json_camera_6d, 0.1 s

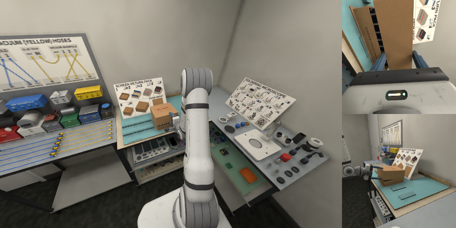R 0 32 876, -36 -37 85, -9 -90 -43, 74. Base. Head -22 40. Camera 695, 0 -77 -64
{"arm": {"position": [0.000, 0.032, 0.876], "rotation": [-0.927, 0.238, -0.292, -0.095, -0.897, -0.431], "gripper": 0.074}, "base": [0.000, 0.000, 0.000], "head": [-0.382, 0.698]}

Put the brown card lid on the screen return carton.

{"arm": {"position": [0.001, 0.037, 0.878], "rotation": [-0.926, 0.236, -0.293, -0.086, -0.891, -0.446], "gripper": 0.071}, "base": [0.000, 0.000, 0.000], "head": [-0.382, 0.698]}
